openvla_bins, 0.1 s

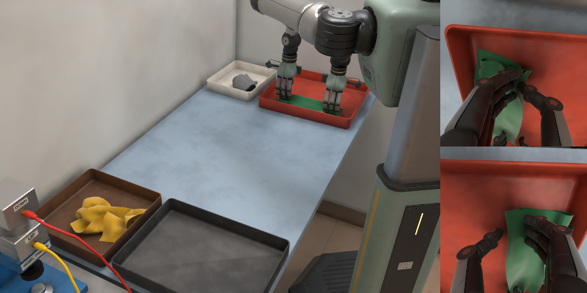R 452 -162 1835, 0 82 57, -38 52 -76, 36, tips 0 -28 145, 23 26 147, 0 26 147, -23 26 147. L 271 -217 1899, -3 86 51, 47 -44 76, 2, tips 0 15 145, 23 0 145, 0 -4 148, -23 1 146. Base. Camera 933, 0 -83 -56

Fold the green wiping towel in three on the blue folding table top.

128 129 128 128 128 128 73 128 128 128 128 128 128 128 128 128 128 128 128 128 128 128 128 128 128 0 128 128 128 128 128 128 128 128 128 128 128 128 128 128 128
